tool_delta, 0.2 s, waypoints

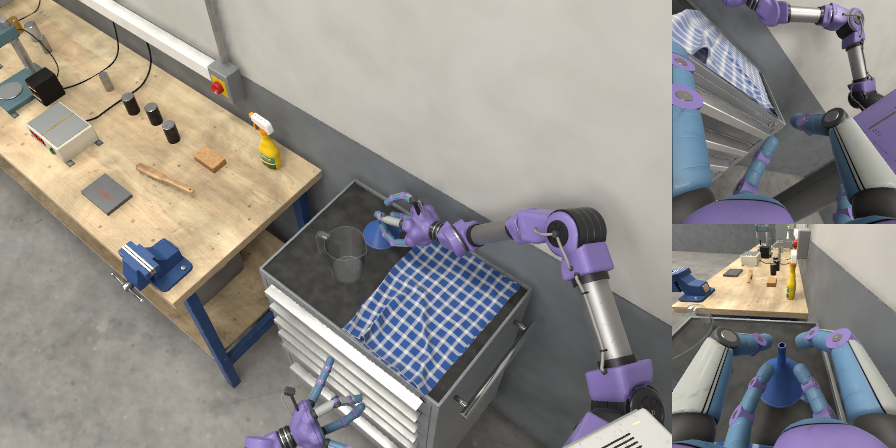R 40 1519 1134, -71 36 60, 66 64 40, 50, tips 0 -35 179, 36 0 179, 0 35 179, -35 0 179. L -64 1583 581, 91 -6 40, -9 -99 5, 33, tips 0 26 179, 145 0 159, 0 -26 179, -146 0 158. Camera 1640, -6 81 59, 100 7 0

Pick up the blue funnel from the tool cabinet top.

R493506514502500500497t500503499i496500499m500496499r504500499 L500500500500500500499t500500500i502500499m500500500r500500500
